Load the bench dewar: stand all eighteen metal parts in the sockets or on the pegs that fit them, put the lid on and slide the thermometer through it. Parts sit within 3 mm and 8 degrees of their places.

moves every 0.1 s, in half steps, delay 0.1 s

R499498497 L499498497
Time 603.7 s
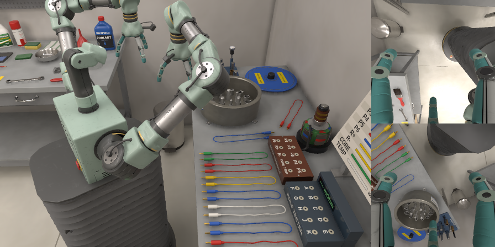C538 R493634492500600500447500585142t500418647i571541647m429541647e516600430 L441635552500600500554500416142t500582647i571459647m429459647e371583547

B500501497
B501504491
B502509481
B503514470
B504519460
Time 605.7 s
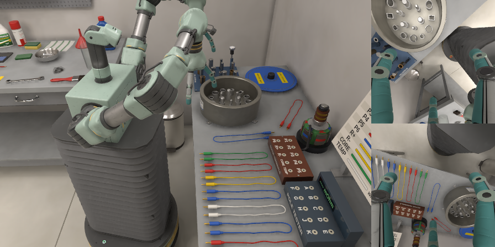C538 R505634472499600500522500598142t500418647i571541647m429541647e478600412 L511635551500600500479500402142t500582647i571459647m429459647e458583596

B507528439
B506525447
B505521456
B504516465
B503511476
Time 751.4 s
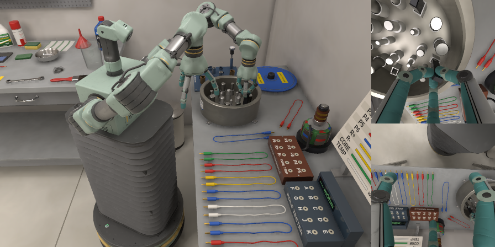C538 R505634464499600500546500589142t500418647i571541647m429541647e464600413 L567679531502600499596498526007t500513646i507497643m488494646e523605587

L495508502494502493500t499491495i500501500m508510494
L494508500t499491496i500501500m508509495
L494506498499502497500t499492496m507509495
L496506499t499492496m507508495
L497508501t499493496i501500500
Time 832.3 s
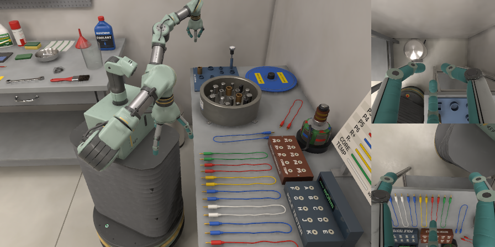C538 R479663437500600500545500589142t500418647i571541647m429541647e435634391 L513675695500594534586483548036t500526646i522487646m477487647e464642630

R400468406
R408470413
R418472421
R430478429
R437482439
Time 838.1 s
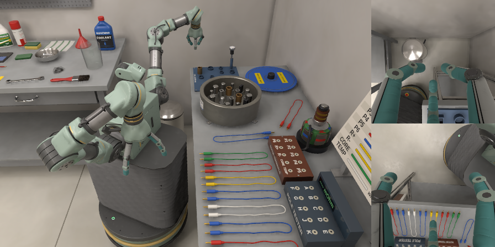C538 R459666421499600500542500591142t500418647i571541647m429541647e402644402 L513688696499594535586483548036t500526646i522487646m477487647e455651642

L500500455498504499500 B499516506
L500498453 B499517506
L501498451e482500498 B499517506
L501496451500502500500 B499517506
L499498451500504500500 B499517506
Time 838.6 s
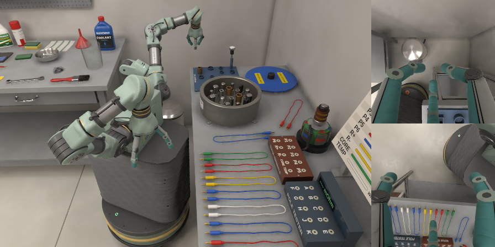C538 R463666429499600500540500592142t500418647i571541647m429541647e407644409 L513688696499594534586483548036t500526646i522487646m477487647e451650649

L500496449 B498518506
L500498449 B498519507
L500498449498504499500 B499519507
L500498449 B499519507
L501498445 B499519507
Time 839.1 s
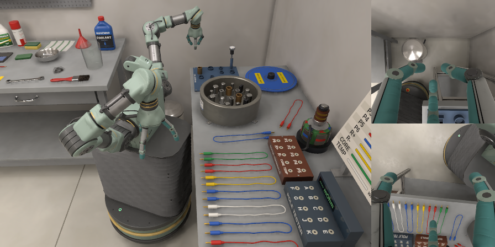C538 R468666438500600500538500592142t500418647i571541647m429541647e413644417 L513688697499594535586483548036t500526646i522487646m477487647e448649657

L501496445500504500500 B498519507
L499498446 B498519507
L501498445500504500500 B498519507
L501498445 B499519507
L501498445498504499500e494500498 B499519507
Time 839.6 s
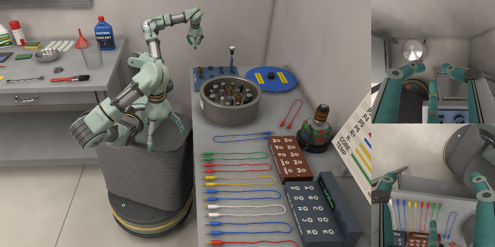C538 R474666449500600500536500593142t500418647i571541647m429541647e419644425 L513688697499594535586483548036t500526646i522487646m477487647e446648665

L500498447 B499519506
L500498449500504500500 B499519506
L500498449 B499519507
L500496447500504500500 B498518507
L500496447 B498518507
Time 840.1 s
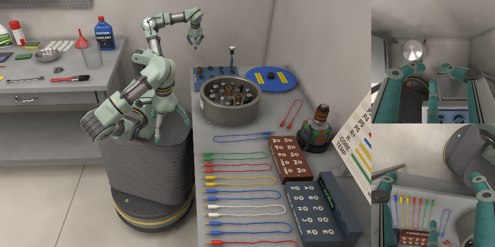C538 R479666458499600500534500594142t500418647i571541647m429541647e424644434 L513689697499594535586483548036t500526646i522487646m477487647e445647673

L500498449 B499518506
L499498451498502499500 B499518506
L503500452500504500500 B499517506
L500498453 B499516506
L500496455500504500500 B499516506
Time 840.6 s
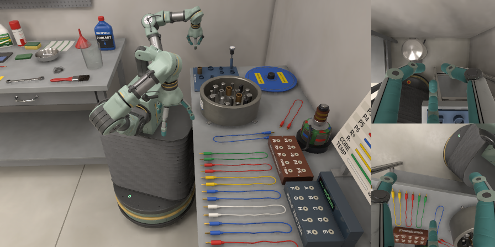C538 R484666468499600500532500595142t500418647i571541647m429541647e429644442 L513689697499594534586483548036t500526646i522487646m477487647e445646681

L500496455e508500503 B498516506
L501498458 B498515505
L500500460498502499500 B499514505
L500498460 B500514505
L500498460500502500500 B499513505
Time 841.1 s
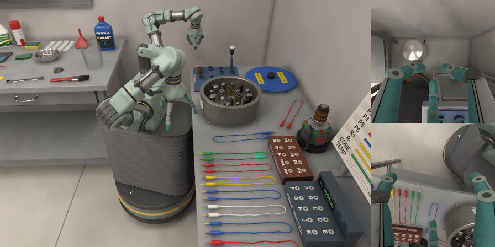C538 R487666477500600500530500595142t500418647i571541647m429541647e433644450 L513688697499594534586483548036t500526646i522487646m477487647e445646688

L501498464500502500500 B499513504
L499498468 B499512504
L498496470500502500500 B499511504
L500498470 B499510504
L500498470500502500500 B499510504
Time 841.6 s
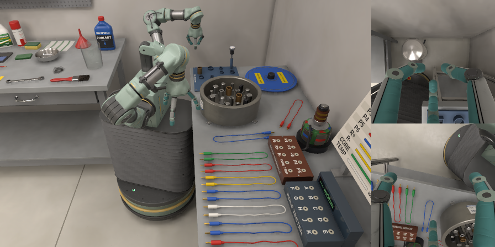C538 R490666483499600500528500596142t500418647i571541647m429541647e437644456 L513689697499594534586483549036t500526646i522487646m477487647e446645694

L499498474 B500509503
L499498478498502499500 B500508503
L499498480 B500507502
L499496480500502500500 B499506502
L498498482500502500500 B499505502
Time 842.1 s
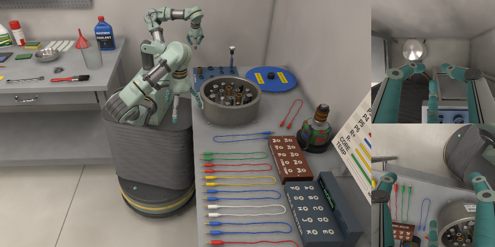C538 R492667488499600500527500596142t500418647i571541647m429541647e439644460 L513688697499594534586483549036t500526646i522487646m477487647e447644698

L499498487 B500505502
L498498489 B500504502
L501498492
B500502501
hold
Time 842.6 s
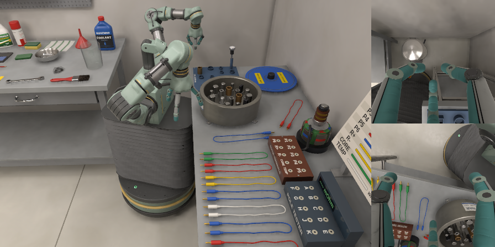C538 R493666490499600500527500596142t500418647i571541647m429541647e440644462 L513689697499594534586483548036t500526646i522487646m477487647e448643700

hold
hold
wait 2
L497498497 B500502500
L495498492 B500505500
L491498484 B501508500
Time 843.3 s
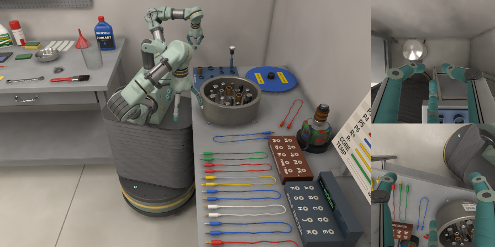C538 R493667490499600500527500596142t500418647i571541647m429541647e441644462 L513688697499594534586483548036t500526646i522487646m477487647e448643700

L490500481 B501510499
L488498474 B501513499
L486498469 B501515499
L482498468 B501516499
L483500466 B501516499
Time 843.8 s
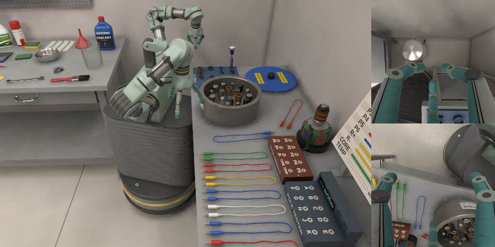C538 R495667495499600500527500596142t500418647i571541647m429541647e442644467 L513688697499594535586483548036t500526646i522487646m477487647e450643705

L483498466 B501516499
L485498467 B501515500
L486498469 B501514499
L487498472 B501512499
L487498476 B501509499
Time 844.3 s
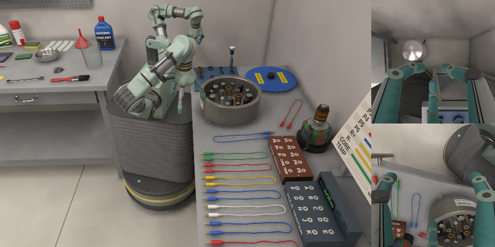C538 R497666502499600500527500596142t500418647i571541647m429541647e444644475 L513688698500594534586483548036t500526646i522487646m477487647e453642711

L492498482 B501506500
L493496489 B500504500
hold
L496498499
hold
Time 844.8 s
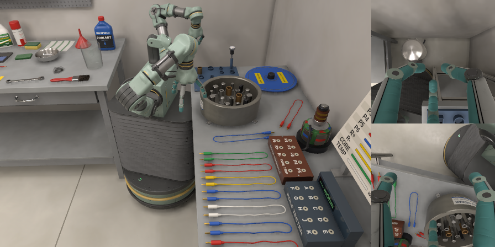C538 R498667505499600500527500596142t500418647i571541647m429541647e445644478 L513688697499594534586483548036t500526646i522487646m477487647e454641713

hold
hold
hold
Lt500501500i501499500m499499500
L503492497t500508500i507496500m493496500
L507484494e517496500
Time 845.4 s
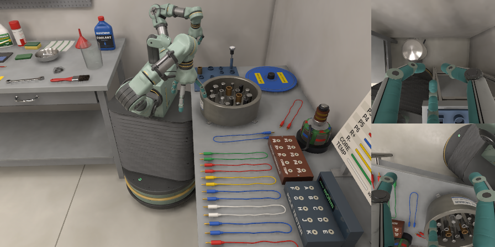C538 R498667505499600500527500596142t500418647i571541647m429541647e445644478 L513688697500594534586483548037t500526646i523487646m477487647e454641713

L516470487500502500500e530492500
L521460482497504501500e539492504
L532448476493508502500e546486496
L539438470489514502500e554482492
L549426460484522503500e559476484
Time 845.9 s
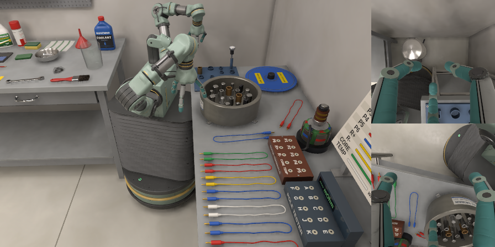C538 R498666505499600500527500596142t500418647i571541647m429541647e445644477 L517683694500594533587484547052t500534647i529483646m471483647e459640713

L558420451482530504500
L570424443477536504500
L580436434475538506500
L588452430474540507500
L592464425474540507500e603482470
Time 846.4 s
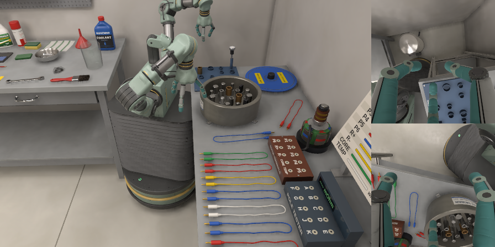C538 R498666505500600500527500596142t500418647i571541647m429541647e445644478 L527670686502597522594491533052t500534646i529483646m471483647e472633708

L594478424475538506500e616498479
L596488420477534504500
L594496424480526503500
L588496428487520501500e599498458
L579494431e592502457
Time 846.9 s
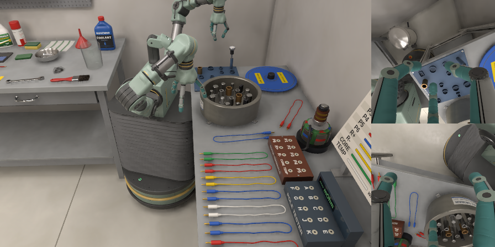C538 R498667505499600500527500596142t500418647i571541647m429541647e445644478 L548664669500600504600499507052t500534646i529483646m471483647e493631702

L570494436
L561498446
L553502454498500499500e558500458
L542508462e553510473
L533512469e550518486
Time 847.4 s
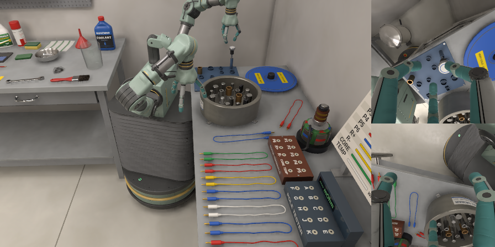C538 R498667505499600500527500596142t500418647i571541647m429541647e445644478 L563664656500600501600500502052t500534646i529483646m471483647e508630692

L520516480
L509514488
L502510494
hold
hold
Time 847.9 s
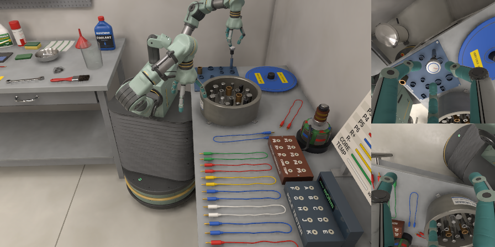C538 R498667505499600500527500596142t500418647i571541647m429541647e445644478 L567667652500600500600500502052t500534646i529483646m471483647e515633691

hold
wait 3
L499500504
hold
hold
hold
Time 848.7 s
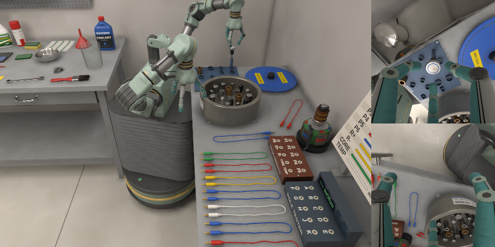C538 R498667505499600500527500596142t500418647i571541647m429541647e445644478 L567668652500600500600500502052t500534646i529483646m471483647e515633691

hold
L497500501
L496506500
L496512500
L496518499
L498524499
L498526499
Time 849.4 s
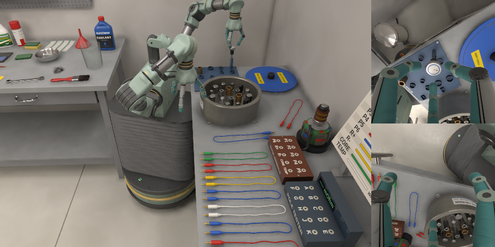C538 R498667505499600500527500596142t500418647i571541647m429541647e445644478 L567669652500600500600500502052t500534647i529483646m471483647e515634693

L498526499
L498522499
L497518501
L497512501
L497506501
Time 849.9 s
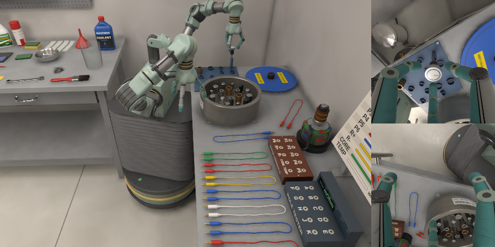C538 R498667505499600500527500596142t500418647i571541647m429541647e445644478 L567675651500600500600500502052t500534646i529483646m471483647e516637695

hold
hold
hold
L499500502
L499502502t500496500i497502500m504502500
Lt500488500i490506500m511506500
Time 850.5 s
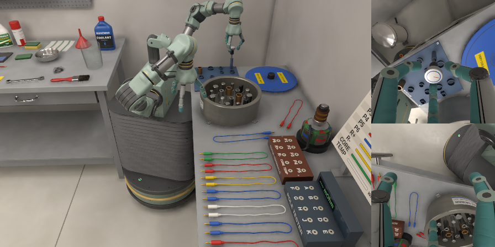C538 R498667505499600500527500596142t500418647i571541647m429541647e445644478 L567676652500600500600500502052t500534646i529483646m471483647e517637696

Lt500488500
Lt500497499i496502499m505503498
Lt500489495i485509493m516509492
Lt500479489i473515484m527516483
Lt500473485i468518477m532519477
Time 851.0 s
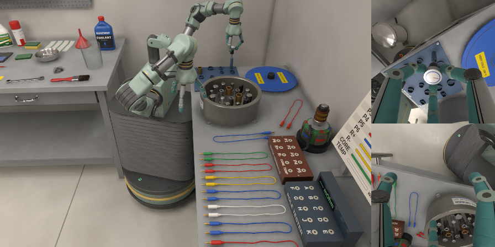C538 R498667505499600500527500596142t500418647i571541647m429541647e445644478 L567676652500600500600500502032t500524646i521488646m480488646e517638696

Lt500476487i471517479m529517479
Lt500481490i476514484m523513484
Li478513485m522512485
Lt500483491i479512486m521511486
Lt500485493i481512488m519511488
Lt500486493i483511489m518510489
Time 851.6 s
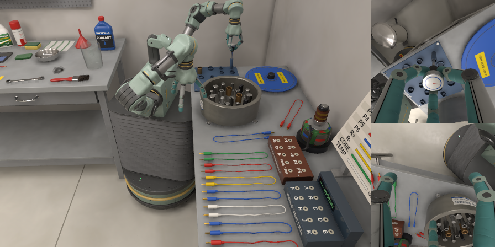C538 R498667505499600500527500596142t500418647i571541647m429541647e445644478 L567676652500600500600500502016t500517643i514492643m488493643e517638696

L497494501t500487494i484510490m516509490
L497488501t500488494i485509491m515508491
L497478501i486509492m514508492
L499468502t500489495i487508492m513507492e500488483
L498456499i487508493m513507493
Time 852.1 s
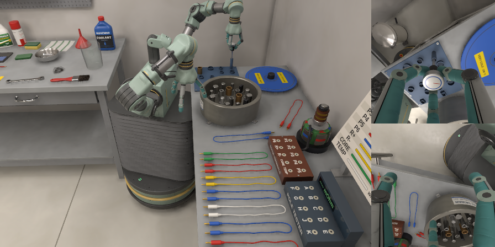C538 R498667505499600500527500596142t500418647i571541647m429541647e445644478 L567674652500600500600500502016t500517644i514492643m487493643e516637696

L498446499t500490495m512507493
L498442499t500490496i488507494m512506494
L500442500t500491496i489507494m511506494
L500448500m510505494e495480466
L497456501t500492496i490506494m509505495
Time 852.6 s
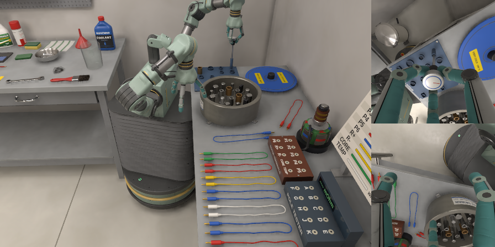C538 R498667505499600500527500596142t500418647i571541647m429541647e445644478 L567666652500600500600500502017t500518644i514492644m487493643e514632690

L497466501t500493497i491506495m508504496e509498486
L497476503t500494497i492505495m507504496
L496484505i493505496
L496490511
L493494519
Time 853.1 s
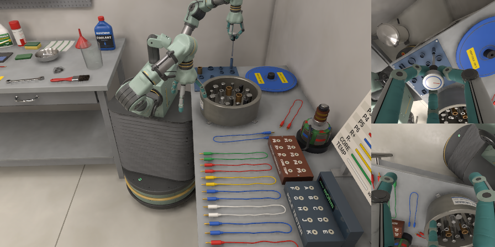C538 R498667505499600500527500596142t500418647i571541647m429541647e445644477 L567659652500600500600500502017t500518644i515492644m487493643e515631687

L491496531i492505496e494506517
L487498542t500493497m508504496
L486498555500502500500
L486498567499506502500
L484496577500510504500
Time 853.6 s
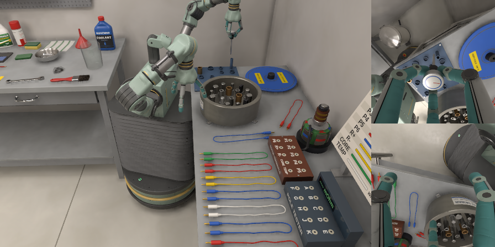C538 R498667505499600500527500596142t500418647i571541647m429541647e445644477 L566659659500600500600500501017t500518644i515492644m487492643e512632691

L483496587500516506500m507504496
L481498597500520506500
L481500604499524508500
L480506608499526508500
L476512606498528510500
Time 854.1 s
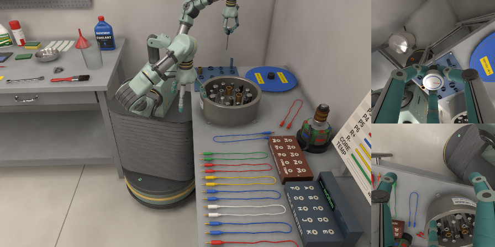C538 R498666505499600500527500596142t500418647i571541647m429541647e445644477 L562659677496600500599504489017t500518644i515492644m487492643e505631696

L475518604498530510500e476508525
L472526600500532511500
L473536597500534513500
L475544591500534513500
L478552588500536513500
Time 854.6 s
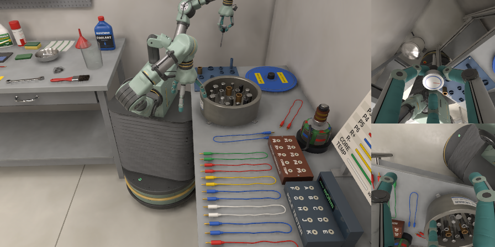C538 R498666505499600500527500596142t500418647i571541647m429541647e445644477 L557664697488599500594511468017t500518644i515492644m487493643e500632701

L481558587500536513500
L482564585500538513500
L482566585500538513500
L481570580497538514500
L480572578497538514500e499540544
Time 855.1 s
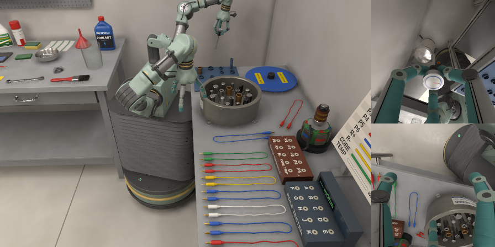C538 R498666505499600500527500596142t500418647i571541647m429541647e445644477 L554675713481598503584518448017t500518644i515492644m487493643e498637708

L479578573499538515500
L481582568500538513500
L483586562500538513500
L485590552498538512500
L485594546498536512500
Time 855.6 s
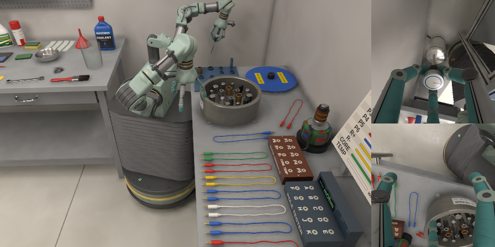C538 R498666505499600500527500596142t500418647i571541647m429541647e445644477 L550693729472596508563524426017t500518644i515492644m487493643e497645717

L485600539498534512500
L486602531500534511500e501562543
L489604524500532511500
L490606516498532510500
L492604510498528510500
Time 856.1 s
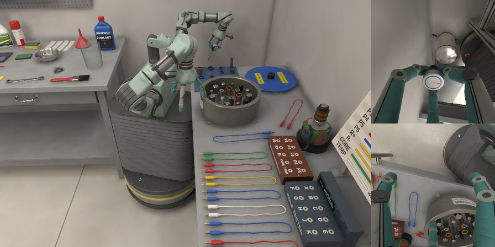C538 R498666505499600500527500596142t500418647i571541647m429541647e445644477 L548714736467593514542528413017t500518644i515492644m487493643e496656725

L492602505499526508500
L494594504500522506500e509562529
L495588502500520506500
L496580500498516506500
L496574499499512504500
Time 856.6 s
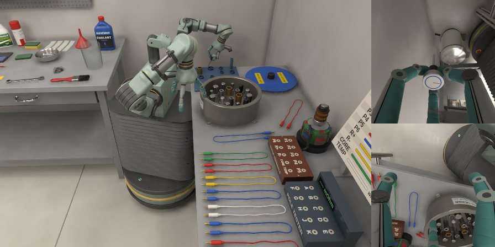C538 R498666505499600500527500596142t500418647i571541647m429541647e445644478 L547734738464592519525529408017t500518644i515492644m487493643e498668731

L494564498499508502500
L494554498
L496544499
L496536499500502500500
L496528499
